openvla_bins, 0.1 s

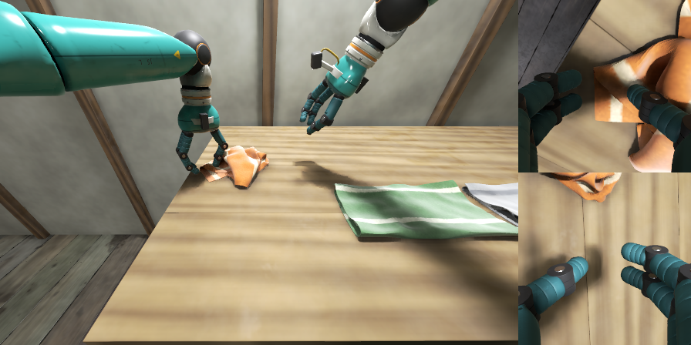R 126 -123 428, -41 61 68, 0 -74 67, 28, tips 0 -23 145, 12 22 146, -12 22 146. L -139 -22 445, -5 86 51, 83 -24 49, 39, tips 0 28 146, 12 -28 147, -12 -28 147. Base. Head 0 32. Camera 1064, 0 -85 -53

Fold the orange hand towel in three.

128 128 128 128 128 128 58 128 128 128 128 128 128 128 128 128 128 129 128 128 128 128 78 128 128 128 128 128 128 128 128 128 128 128 128 128 128
